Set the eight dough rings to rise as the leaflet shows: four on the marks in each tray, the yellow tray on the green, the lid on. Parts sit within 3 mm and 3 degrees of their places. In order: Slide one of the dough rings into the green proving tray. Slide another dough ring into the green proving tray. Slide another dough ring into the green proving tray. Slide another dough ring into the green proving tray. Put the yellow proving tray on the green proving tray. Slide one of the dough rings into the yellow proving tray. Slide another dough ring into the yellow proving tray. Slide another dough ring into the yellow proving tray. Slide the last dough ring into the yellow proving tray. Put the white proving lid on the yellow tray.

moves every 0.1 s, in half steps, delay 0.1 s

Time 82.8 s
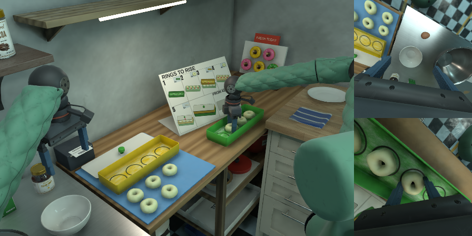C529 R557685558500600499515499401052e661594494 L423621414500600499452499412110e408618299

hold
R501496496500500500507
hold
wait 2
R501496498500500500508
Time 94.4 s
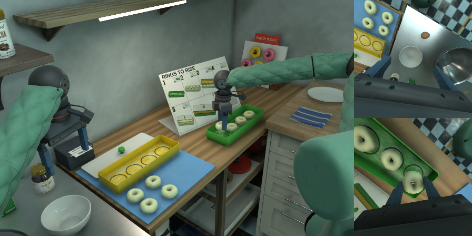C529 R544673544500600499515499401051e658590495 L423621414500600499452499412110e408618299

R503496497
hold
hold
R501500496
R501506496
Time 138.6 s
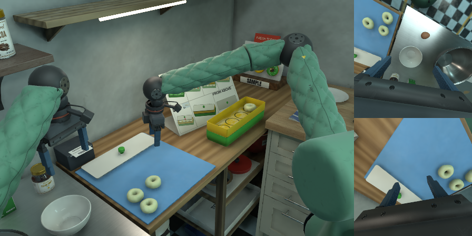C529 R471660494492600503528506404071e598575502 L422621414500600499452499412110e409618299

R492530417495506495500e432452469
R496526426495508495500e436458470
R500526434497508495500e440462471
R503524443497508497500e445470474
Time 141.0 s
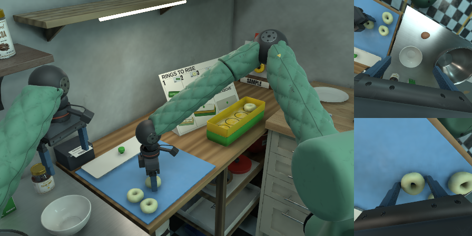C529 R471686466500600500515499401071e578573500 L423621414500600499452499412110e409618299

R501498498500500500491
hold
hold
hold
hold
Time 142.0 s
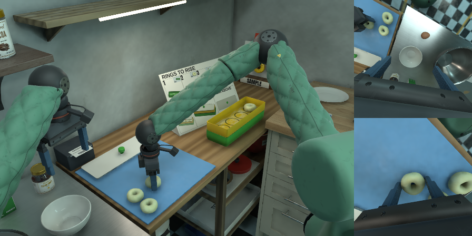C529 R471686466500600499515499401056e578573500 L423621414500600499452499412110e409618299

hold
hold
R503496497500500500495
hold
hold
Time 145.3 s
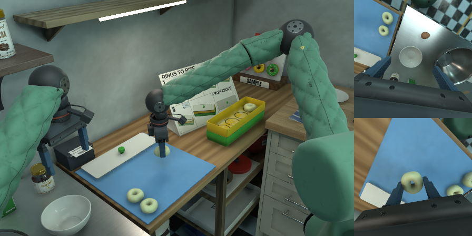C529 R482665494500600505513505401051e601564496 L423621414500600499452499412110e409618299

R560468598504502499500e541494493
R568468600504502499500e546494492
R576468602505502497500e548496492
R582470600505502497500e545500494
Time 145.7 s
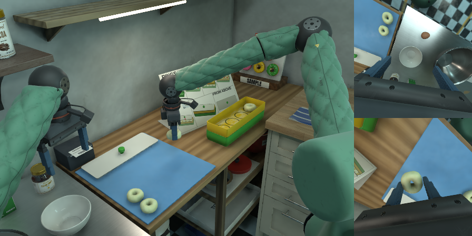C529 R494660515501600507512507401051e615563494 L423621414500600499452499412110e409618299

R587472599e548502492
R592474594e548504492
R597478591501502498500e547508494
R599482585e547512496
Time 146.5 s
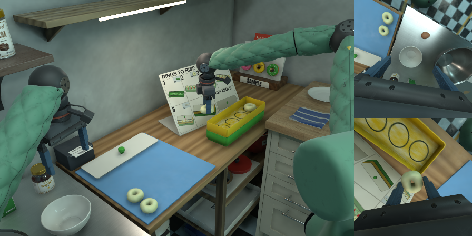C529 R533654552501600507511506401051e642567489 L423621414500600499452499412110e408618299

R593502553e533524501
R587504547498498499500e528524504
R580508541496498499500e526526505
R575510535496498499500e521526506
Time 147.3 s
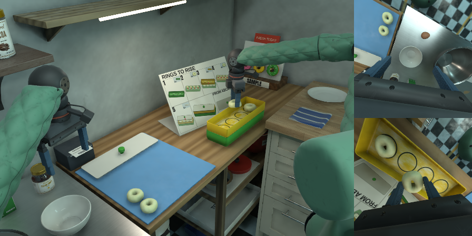C529 R564658570500600501514501401051e658575487 L423621414500600499452499412110e408618299

R537508510498498499500
R527504507
R518502503498500499500
R510498501
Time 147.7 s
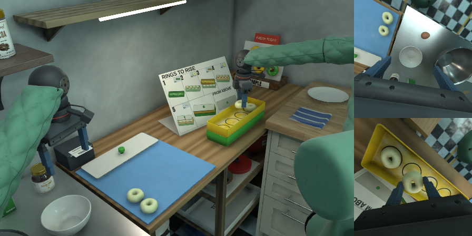C529 R571661573500600500515500401051e661577486 L423621414500600499452499412110e408618299

R504496499500500500500
hold
hold
R499500496
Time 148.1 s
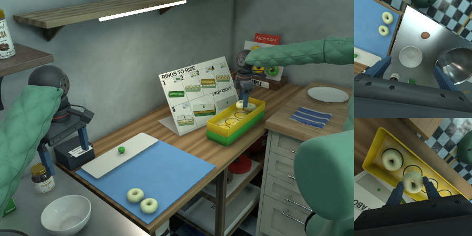C529 R572661573500600499515499401051e661577486 L423621414500600499452499412110e408618299

R499504496
R501512496
R502518499
R501522498
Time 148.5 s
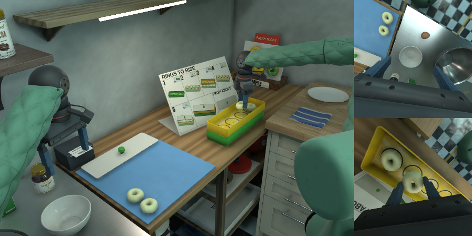C529 R572663573500600499515499401051e661578487 L423621414500600499452499412110e408618299

R501524496
R499526496
R499526496
R501524496e484520519
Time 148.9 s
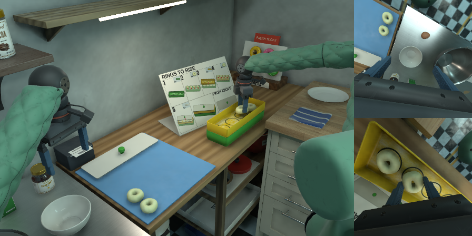C529 R572669573500600499515499401051e661581489 L423621414500600499452499412110e408618299

R502522499e485518517
R502514499
R501508498
hold
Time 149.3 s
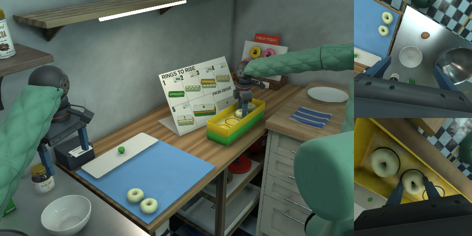C529 R572674573500600499515499401051e660582489 L422621414500600499452499412110e408618299

R501500496
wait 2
R501496498
R501496498500500500508
hold
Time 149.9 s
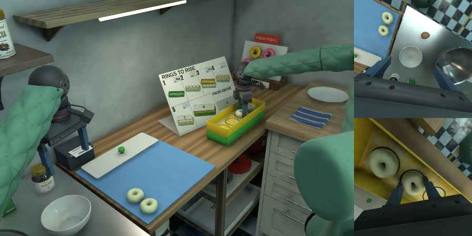C529 R572674573500600499515499401051e660582490 L423621414500600499452499412110e408618299

hold
hold
hold
hold
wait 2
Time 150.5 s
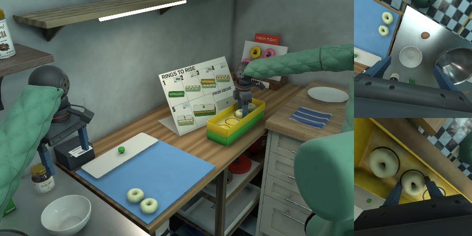C529 R572674573500600499515499401059e660582490 L423621414500600499452499412110e408618299

R501496498500500500508
hold
hold
hold
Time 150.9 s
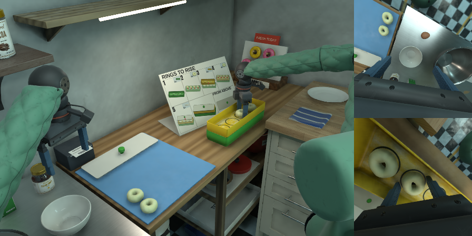C529 R572675573500600499515499401067e660582490 L423621414500600499452499412110e408618299

R503488497
R503478497
R501464496
R502454494
R501448496e491492502
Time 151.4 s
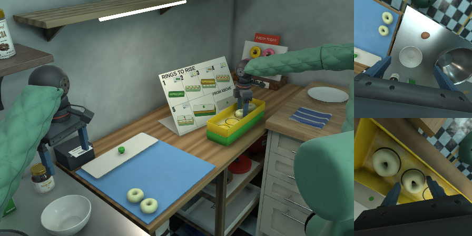C529 R572670573500600499515499401067e661581488 L423621414500600499452499412110e408618299

R501450498502500501504e489492503
R501460498e488496505
R501472496500500500500
R501482496
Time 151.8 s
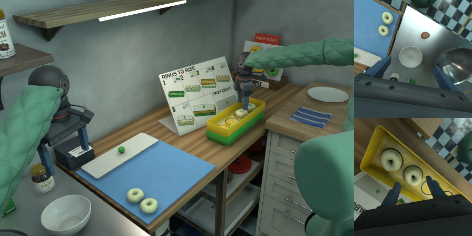C529 R572662573500600500515500401067e661577486 L422621414500600499452499412110e408618299

hold
R502496499
hold
hold
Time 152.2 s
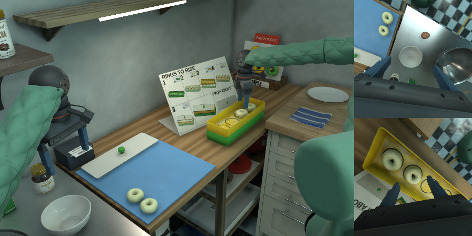C529 R572661573500600499515499401071e661577486 L423621414500600499452499412110e408618299

hold
R499494496
R495494495
R490490491502500501500
R480486488
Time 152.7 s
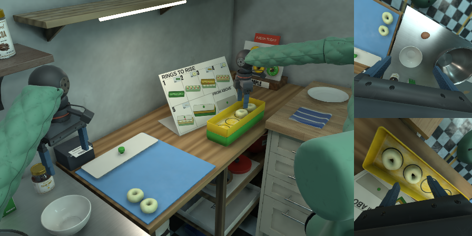C529 R571660573500600499515499401071e661577486 L423621414500600499452499412110e408618299

R471480484504502499500e472492511
R460476479504504499500e466486511
R451474474506504500500e462482510
R442472469506504500500e461484512
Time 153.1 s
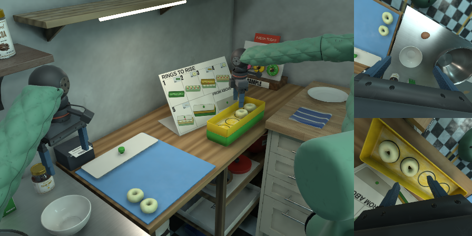C529 R563656569501600503513502401071e657573486 L422621414500600499452499412110e408618299

R433472463506502500500e455482512
R425470454506502502500e449478511
R417472448506504502500
R409474439506504502500
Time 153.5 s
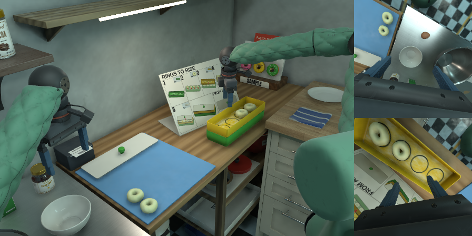C529 R548652561501600507510507401071e649567486 L423621414500600499452499412110e408618299

R401476431506502500500
R397482424506502502500
R391488414506502502500
R391494406
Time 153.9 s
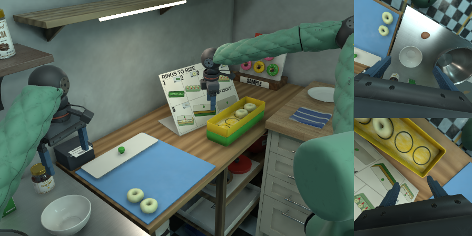C529 R526648546501599511508511401071e637560486 L422621414500600499452499412110e408618299

R390498395503500503500
R392506387e408482512
R392512379501498502500e403488513
R398520372499498502500e401492514
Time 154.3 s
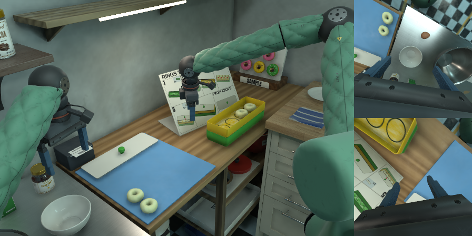C529 R504650524501599513508513401071e620554487 L422621414500600499452499412110e408618299

R404526366497498503500e399496512
R415528364497498503500e402500510
R421532360495496503500e400506510
R431534359493496502500e400508508
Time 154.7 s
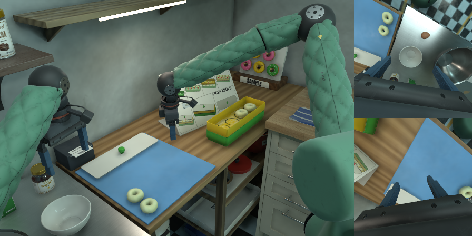C529 R485656496499599512510512401071e602552487 L422621414500600499452499412110e409618299

R443536362494496500500e402512508
R451536364494496500500e407516507
R460536368491498502500e411520506
R470532377491498502500e419522507
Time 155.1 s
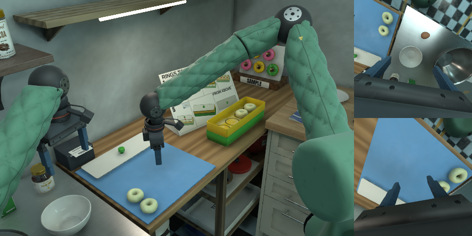C529 R474665469499600508512508401071e586553487 L422621414500600499452499412110e409618299

R477528388492498500500e426522506
R484526400492498500500e430524505
R488524408492498500500e436524505
R493518421494498500500e445522503
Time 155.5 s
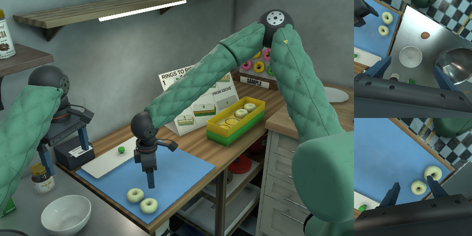C529 R470671448500600503514503401071e574556487 L422621414500600499452499412110e409618299

R497514435494498500500e454520502
R500510448e462520504
R499504465496498499500
R500502477
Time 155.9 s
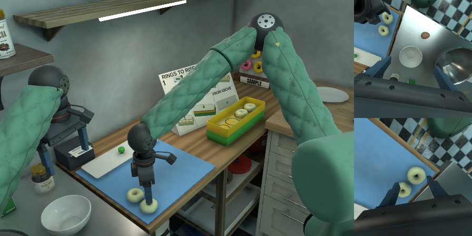C529 R470674437500600500515500401071e568558487 L423621414500600499452499412110e409618299

hold
hold
hold
R501504496e484522512
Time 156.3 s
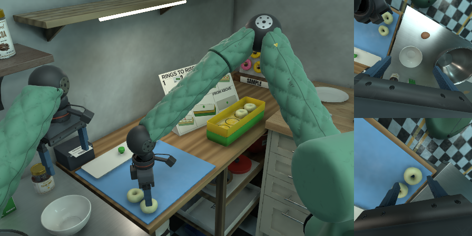C529 R470674436500600499515499401071e567558487 L423621414500600499452499412110e409618299

R501512496e482534520
R501526498e479552531
R501532498e477562537
R501538498e479568540
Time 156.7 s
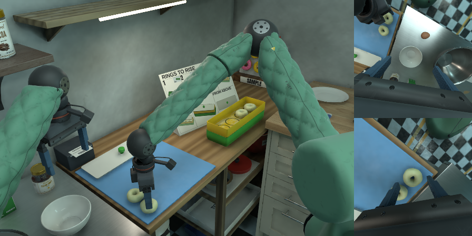C529 R470679436501600499515499401071e566566492 L422621414500600499452499412110e409618299

R502534499e478550525
R502528499
R501516496
R499506496
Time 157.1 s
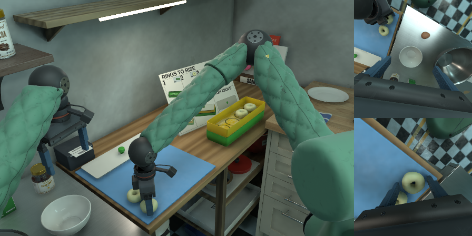C529 R470685437500600499515499401071e564571495 L423621414500600499452499412110e409618299

hold
hold
R502498499500500500491
hold
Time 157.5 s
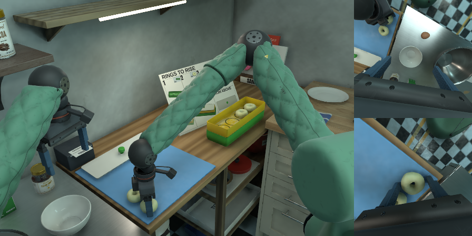C529 R470686437500600499515499401071e564572495 L423621414500600499452499412110e409618299

hold
hold
R501496498500500500494
hold
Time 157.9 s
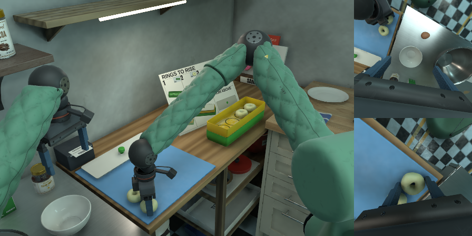C529 R470686436500600499515499401056e564572496 L423621414500600499452499412110e409618299

hold
hold
R501498496500500500495
hold
hold
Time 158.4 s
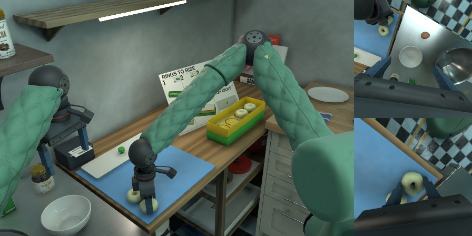C529 R470686436501600499515499401051e564572496 L423621414500600499452499412110e409618299

R501496498
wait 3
R501490498
R502480499
R502466499
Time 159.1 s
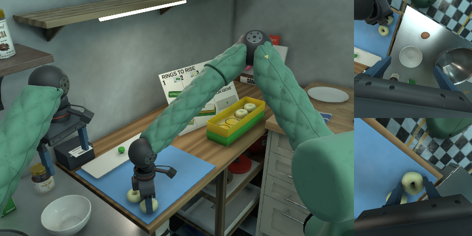C529 R470684437501600499515499401051e565571496 L422621414500600499452499412110e409618299

R501456498
R501450496
R501456496
R501462496
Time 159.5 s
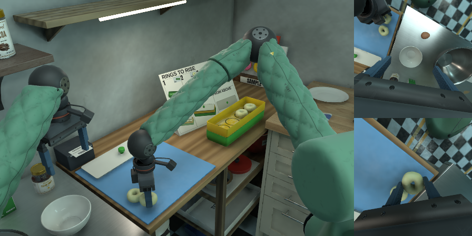C529 R470676437500600499515499401051e568568495 L423621414500600499452499412110e409618299

R499474496
R501486496
hold
R501496498
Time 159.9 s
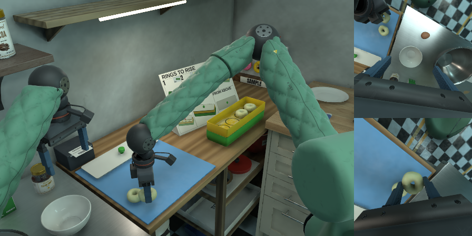C529 R470673436500600499515499401051e569567494 L422621414500600499452499412110e409618299

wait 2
R502496501502500501500
R502494507
R503492518
R505490528502502501500e506502502
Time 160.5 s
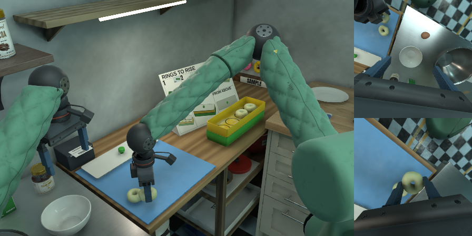C529 R470672438500600500515500401051e571567495 L422621414500600499452499412110e409618299

R505486541504502501500e511494499
R507484550506502500500e515492498
R513482560506500500500e521492500
R516480569506500500500e527490499
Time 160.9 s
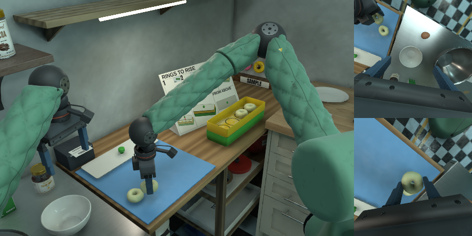C529 R471670446500600502514502401051e575565494 L423621414500600499452499412110e409618299

R518474578506502500500e534488499
R522474585506502500500e536490498
R530470595506502500500e543488495
R537468599506502500500e547488496
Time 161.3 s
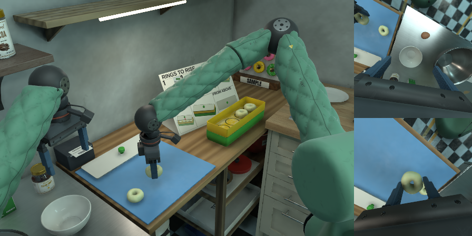C529 R475666464500600506513506401051e588562494 L423621414500600499452499412110e409618299

R541466605506504500500e549490497
R547468607507502498500e549492495
R554468611507502498500e554492494
R563468611e557496495
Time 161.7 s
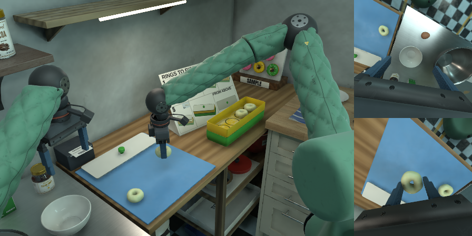C529 R484660486501600509512509401051e603560493 L423621414500600499452499412110e409618299

R569468610504502499500e557496495
R578470609e558502493
R581472605502502499500e555504495
R583478598e553510496
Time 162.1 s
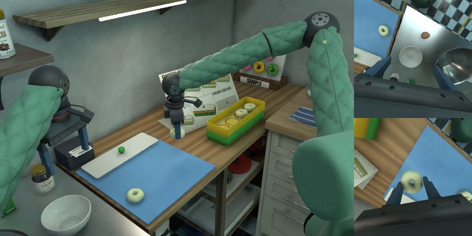C529 R498655509501599511511510401051e620560491 L423621414500600499452499412110e409618299

R588482595501502498500e553510496
R590488587e551514497
R589490585499500498500e548516499
R591494577498500499500e546520498
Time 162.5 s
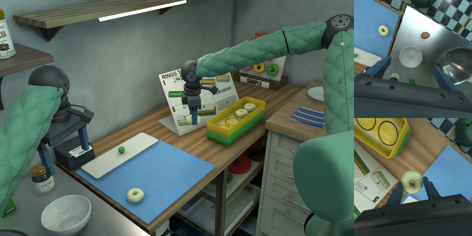C529 R516652529502599510510510401051e634563490 L423621414500600499452499412110e408618299

R590500571496500499500e544524500
R585502561496498499500e539526502
R582506556496498499500e534526503
R576510548496498499500e528524504
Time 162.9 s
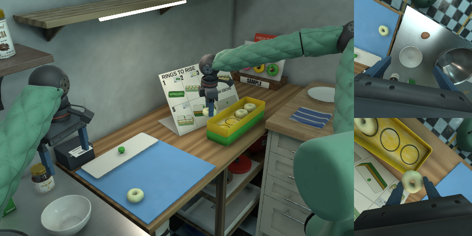C529 R531653542501600507511507401051e644567488 L423621414500600499452499412110e408618299

R569512542496498499500e523526506
R563512536496498501500e523528508
R558512531496498501500e519526507
R553512525496498499500
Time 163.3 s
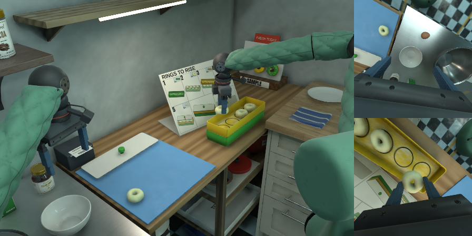C529 R547656552500600503512503401051e655572487 L423621414500600499452499412110e408618299

R545512519496496499500
R535510516
R528508512498498501500
R523506508
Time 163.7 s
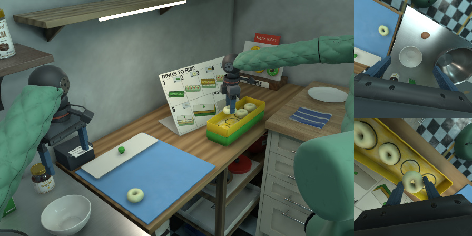C529 R555659557500600500514500401051e658575487 L423621414500600499452499412110e408618299

R515502504
R508498500
R503496497
hold
